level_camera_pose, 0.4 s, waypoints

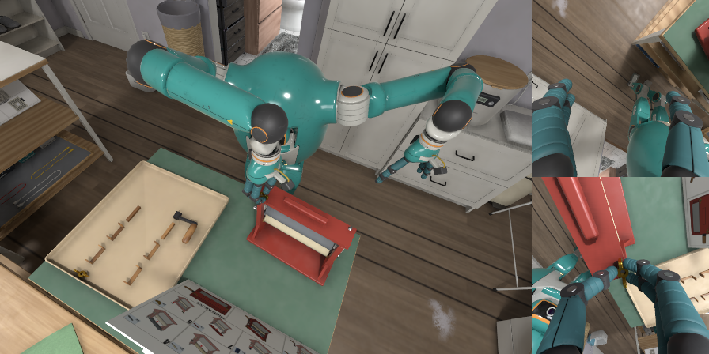R 19 546 343, 0 100 0, -71 0 -70, 8, tips 0 -12 145, 12 11 146, -12 14 146. L 445 601 453, 0 100 0, -98 0 -22, 126, tips 0 75 145, 12 -74 147, -12 -74 147. Base. Camera 782, 4 81 58, 100 -5 0
R505637336500600500429500430008t500500500i500500500m500500500 L611650363500600500402500478126t500500500i500500500m500500500 B500500500

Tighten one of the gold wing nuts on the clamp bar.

R504636336499600500429500429039t500481500i500521500m500517500
